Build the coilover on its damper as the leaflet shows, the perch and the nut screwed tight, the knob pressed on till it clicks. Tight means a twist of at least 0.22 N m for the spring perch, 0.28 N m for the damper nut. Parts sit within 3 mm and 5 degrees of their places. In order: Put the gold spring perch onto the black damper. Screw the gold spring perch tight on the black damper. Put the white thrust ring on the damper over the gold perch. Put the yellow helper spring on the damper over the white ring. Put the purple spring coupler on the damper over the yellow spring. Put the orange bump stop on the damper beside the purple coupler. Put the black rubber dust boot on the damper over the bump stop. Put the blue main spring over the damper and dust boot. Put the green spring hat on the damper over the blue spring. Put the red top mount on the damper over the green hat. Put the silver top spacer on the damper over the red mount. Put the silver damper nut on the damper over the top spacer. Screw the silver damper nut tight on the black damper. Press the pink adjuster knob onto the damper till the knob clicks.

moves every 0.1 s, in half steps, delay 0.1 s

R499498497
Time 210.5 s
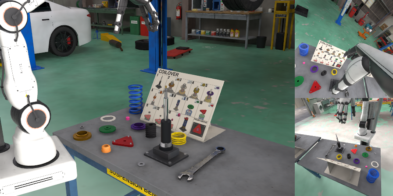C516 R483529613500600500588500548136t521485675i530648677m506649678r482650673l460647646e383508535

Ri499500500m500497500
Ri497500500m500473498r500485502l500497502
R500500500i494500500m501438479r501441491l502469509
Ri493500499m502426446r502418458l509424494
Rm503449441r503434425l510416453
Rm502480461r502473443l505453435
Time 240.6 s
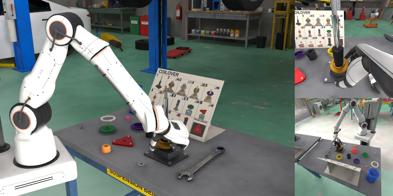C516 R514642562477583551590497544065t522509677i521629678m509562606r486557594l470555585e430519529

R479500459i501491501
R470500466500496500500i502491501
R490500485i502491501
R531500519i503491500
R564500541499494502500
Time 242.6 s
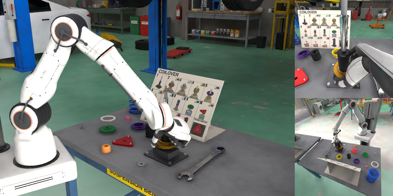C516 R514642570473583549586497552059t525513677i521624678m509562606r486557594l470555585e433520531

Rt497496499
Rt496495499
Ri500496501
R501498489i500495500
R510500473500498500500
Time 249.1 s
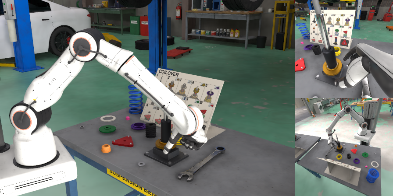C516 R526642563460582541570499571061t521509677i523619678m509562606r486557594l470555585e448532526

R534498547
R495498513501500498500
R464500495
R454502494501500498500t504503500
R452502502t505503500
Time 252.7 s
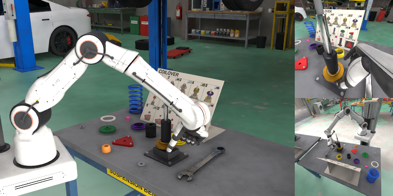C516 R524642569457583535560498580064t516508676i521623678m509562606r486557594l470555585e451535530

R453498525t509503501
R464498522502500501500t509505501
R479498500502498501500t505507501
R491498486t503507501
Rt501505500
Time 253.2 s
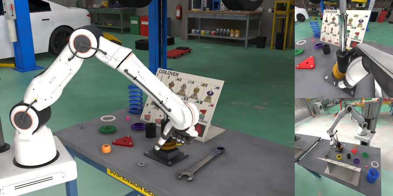C516 R515643571456583535559497581063t526509677i521623678m509562606r486557594l470555585e446530531

Rt497501500
Rt495498499
Rt495497499
Rt498503500i500497500
Rt499505500
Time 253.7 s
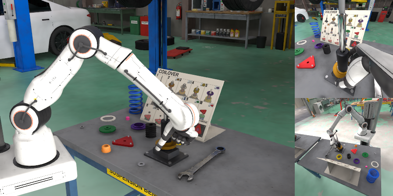C516 R515643570456583535559497581062t521509676i521623678m509562606r486557594l470555585e447530531

Rt500505500i500497500
Rt500499500i500497500
Ri500497500
Ri500497500
Ri500496500
Ri500501500
Rt500510500i500491500m500500498r500500498l501500498
Rt501521499i502481498m500499495r500500496l501501496
Rt501529497i502473496r500500496
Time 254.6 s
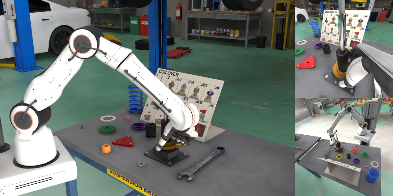C516 R515643570456583535559497581055t521513677i521616679m509562605r486557592l470555583e447530531

Rm500500495r500500496l501501496
Rt501530497i502472496m500500495r500500496l501501497
Rm500500496r500501496l501501497
Rm500500496r500501496l500501497
Rt502530496m500500496r500501496l500501497
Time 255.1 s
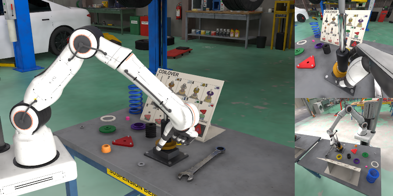C516 R515643570456583535559497581054t521514677i521616678m509561597r486558586l470557577e447530531

Rm500500496r499501496l500501497
R498498499500508500500m500501496r499501496l500501497
R496498498500524500500
R495498497500536500500m500502498r500502498l500501498
R496498495498540499500
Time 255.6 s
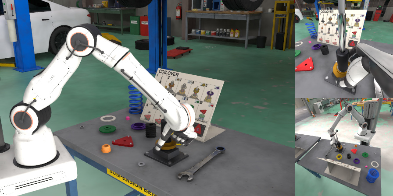C516 R515643570459582539567498574054t520514677i522616678m509563590r486559580l469559573e444528530

R496498495499540497500
R493498496501540498500
R495498497501542498500t508529497m500500499r499501500
R495500497499544497500t512528497
R495502497500536496500t516529498
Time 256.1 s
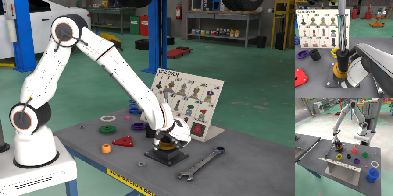C516 R515642570474583550588499548054t511515675i524617679m509564589r486561580l469560572e433520531

R496502498502522496500t519529498
Rt522528498i497470495
hold
Rt509528497
Rt504514499i498485498
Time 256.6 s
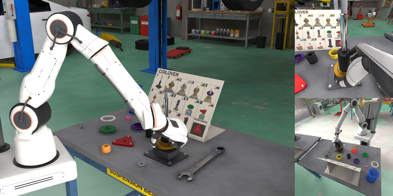C516 R515643571480583552592498539053t521515676i524616679m509564589r485561580l469560572e429518532

Rt499500500i501500500
Rt500499500i501501500
Rt500498500i500501500
Rt499498500i499501500
Rt499498500i499501500
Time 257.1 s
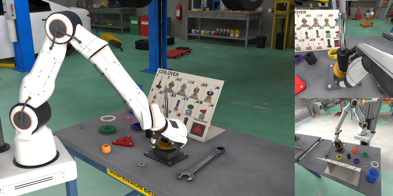C516 R515643570481583553593498537058t521513676i526620679m509564589r485561580l469560572e428518532

Rt500495500i498505500m500499506r500497504l501498505
Rt500496500i497505499m500499508r501496505l500498504
Rt500498500i497503499m500500508r500498508l501497508
Rm500500508r500499505l500499505
Ri499499500m500499507l500500504
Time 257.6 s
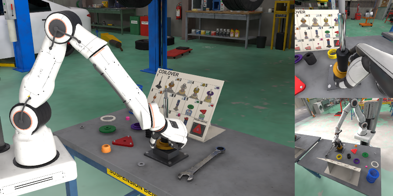C516 R515643570481583553593498536064t521508676i522625678m509563598r486557587l469556579e428518532

Rt501500500m500499506r500500503l501500502
Rr500500503l501500502
Rr500500503l501500502
Rr500500503l500500502
R499486497
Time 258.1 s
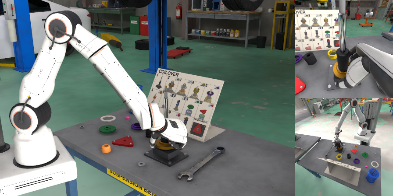C516 R515643570481583553593498536063t521508676i521624678m509562605r486557592l469556583e428518532

R500462496l501499501
R501432494
R502408496
R501392498
R501382498
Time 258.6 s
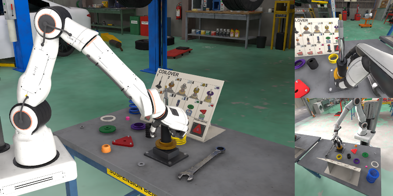C516 R516627569482583553593498535063t521508676i521624678m509562605r486557594l470555584e420514534

R501378498
R499376497
R497380496
R500378496
R501378498
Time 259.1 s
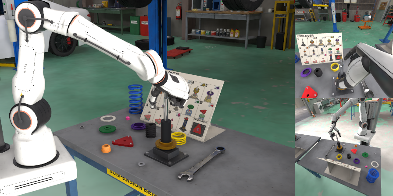C516 R516594568482583553594497535063t522508676i521624678m509562605r486557594l470555584e403509537

R499382506500496500500
R493416535500490500500
R487480581499480502500
R485532614499474502500
R485550623499472502500
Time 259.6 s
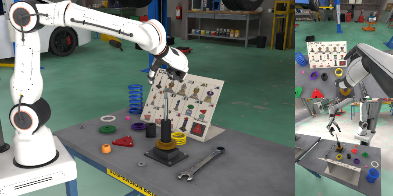C516 R514576579477584550590498544063t522508676i521624678m509562605r486557594l470555584e398509538

R485554623500472500500
R485556623501472498500
R481556621501474498500
R479554618501474498500
R472556617501474498500
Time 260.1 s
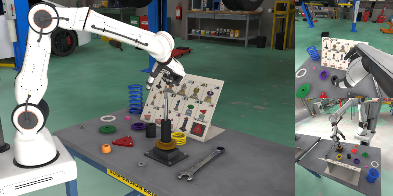C516 R509591611465584540575500566063t522508676i521624678m509562605r486557594l470555584e410511542

R470558613501474498500
R460558610501474498500
R449558604501474498500
R434558599501472498500
R424558589501472498500
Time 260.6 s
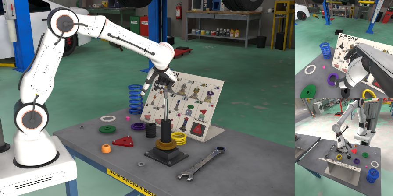C516 R498607640456585528555501583063t522508676i521624678m509562605r486557594l470555584e422516553

R412558580501474498500
R404556571501474498500
R399554567501474498500
R397552570500474500500
R400554569500474500500
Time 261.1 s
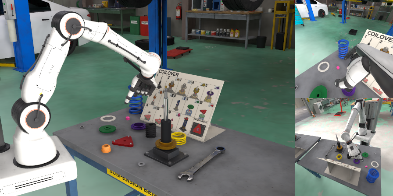C516 R473622661451586515532502595063t522508676i521624678m509562605r486557594l470555584e424519564

R401556568501474498500
R400558565501474498500
R405552561503476499500
R419542550503480499500
R440530536502484501500
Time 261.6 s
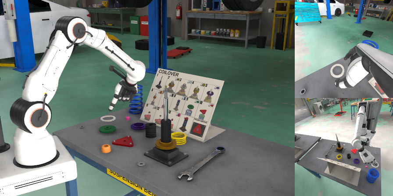C516 R448637678450586502508502600063t522508676i521624678m509562605r486557594l470555584e424525577

R465516520502492501500
R486506506
hold
hold
hold
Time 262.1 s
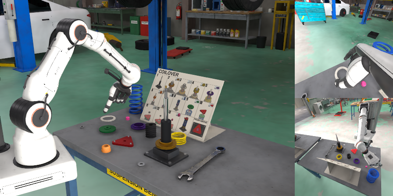C516 R441640682450586499502502600063t522508676i521624678m509562605r486557594l470555584e424528582

hold
R502498496
hold
hold
R499498497
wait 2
R502518496t500502500i500499500
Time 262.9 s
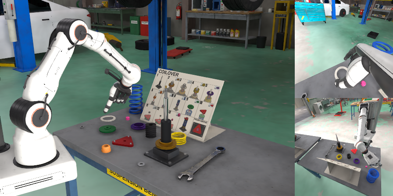C516 R441640682449586500502502600063t522508676i521624678m509562605r486557594l470555584e424528582

R503540495t500509500i501492500m500500499r500500499l500500499
R503554495t500503500i500497500m500500501r500500501l500500501
R502552496t500507500i500494500m499500500r500501500l501500500
R499538497t500499500i500501500m500500501r500500501l500500501
R499522497501500498500i500501500
